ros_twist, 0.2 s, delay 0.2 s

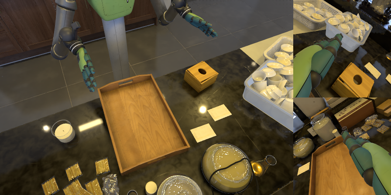R 535 -275 227, 54 70 -47, 75 -65 -10, 28, tips 56 104 75, 27 140 101, 4 154 102, -17 145 97, -40 123 85. L 536 256 202, 70 -50 -51, -57 -82 3, 28, tips 56 -103 74, 27 -140 101, 4 -154 102, -18 -145 97, -40 -123 85. Camera 1123 -419 816, -50 31 -81, 52 85 0

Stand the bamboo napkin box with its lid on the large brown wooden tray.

right_twist: {linear: {x: 0.018, y: 0.235, z: -0.003}, angular: {x: 0.16, y: 0.10, z: 0.06}}
right_gripper: {position: 0.029}
right_thumb: {thumb_x: 0.000, thumb_y: 0.000, thumb_z: 0.000}
right_index: {index_x: 0.000, index_y: 0.000, index_z: 0.000}
right_middle: {middle_x: 0.000, middle_y: 0.000, middle_z: 0.000}
right_ring: {ring_x: 0.000, ring_y: 0.000, ring_z: 0.000}
right_little: {little_x: 0.000, little_y: 0.000, little_z: 0.000}
left_twist: {linear: {x: 0.027, y: -0.006, z: -0.004}, angular: {x: -0.22, y: 0.11, z: -0.07}}
left_gripper: {position: 0.028}
left_thumb: {thumb_x: 0.000, thumb_y: 0.000, thumb_z: 0.000}
left_index: {index_x: 0.000, index_y: 0.000, index_z: 0.000}
left_middle: {middle_x: 0.000, middle_y: 0.000, middle_z: 0.000}
left_ring: {ring_x: 0.000, ring_y: 0.000, ring_z: 0.000}
left_little: {little_x: 0.000, little_y: 0.000, little_z: 0.000}
